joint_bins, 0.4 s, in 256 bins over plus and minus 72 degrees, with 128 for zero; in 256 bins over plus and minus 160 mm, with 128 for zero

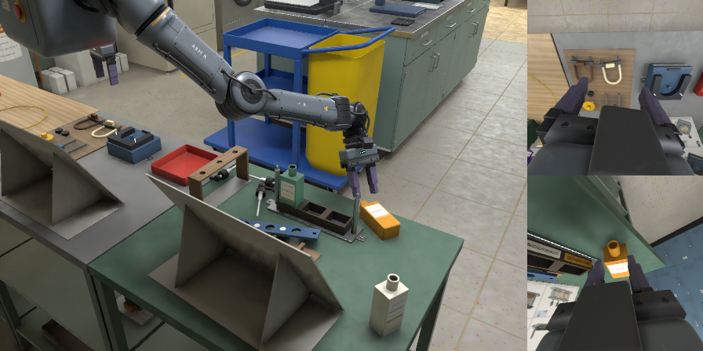R joints 31 29 -13 44 -17 -81 -58, 509 -572 67, -18 -47 -87, 93 -37 0, 44. L joints -2 80 -22 131 -79 -22 131, 264 381 208, 0 0 -100, 0 -100 0, 94. Torso joints 628. Base. Camera -417 -1161 782, 58 62 -53, 73 -69 -1

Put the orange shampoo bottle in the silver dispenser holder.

139 123 118 101 136 144 125 10 128 128 128 128 128 128 128 255 128 128 128 128
